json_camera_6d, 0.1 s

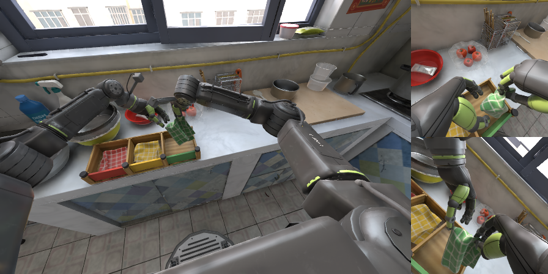R -115 -82 604, -2 63 77, -43 -70 57, 0, tips 16 44 122, 22 58 125, 3 54 123, -10 43 56, -22 42 51. L -186 -67 614, 61 72 32, -3 43 -90, 47, tips 15 -16 125, 24 -78 125, 7 -78 126, -10 -40 66, -22 -39 59. Base. Head -15 48. Camera 604, 0 -67 -74
{"right": {"position": [-0.115, -0.082, 0.604], "rotation": [-0.904, 0.319, -0.283, -0.426, -0.705, 0.567], "gripper": 0.000, "thumb": [0.016, 0.044, 0.122], "index": [0.022, 0.058, 0.125], "middle": [0.003, 0.054, 0.123], "ring": [-0.010, 0.043, 0.056], "little": [-0.022, 0.042, 0.051]}, "left": {"position": [-0.186, -0.067, 0.614], "rotation": [0.792, -0.540, -0.285, -0.031, 0.429, -0.903], "gripper": 0.047, "thumb": [0.015, -0.016, 0.125], "index": [0.024, -0.078, 0.125], "middle": [0.007, -0.078, 0.126], "ring": [-0.010, -0.040, 0.066], "little": [-0.022, -0.039, 0.059]}, "base": [0.000, 0.000, 0.000], "head": [-0.262, 0.837]}

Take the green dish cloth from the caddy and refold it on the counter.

{"right": {"position": [-0.115, -0.082, 0.604], "rotation": [-0.905, 0.320, -0.282, -0.426, -0.704, 0.568], "gripper": 0.000, "thumb": [0.020, 0.071, 0.107], "index": [0.020, 0.040, 0.118], "middle": [0.005, 0.041, 0.116], "ring": [-0.010, 0.043, 0.056], "little": [-0.021, 0.041, 0.051]}, "left": {"position": [-0.178, -0.061, 0.617], "rotation": [0.792, -0.540, -0.285, -0.031, 0.430, -0.902], "gripper": 0.047, "thumb": [0.015, -0.016, 0.125], "index": [0.024, -0.078, 0.125], "middle": [0.007, -0.078, 0.126], "ring": [-0.010, -0.040, 0.066], "little": [-0.021, -0.039, 0.059]}, "base": [0.000, 0.000, 0.000], "head": [-0.264, 0.837]}
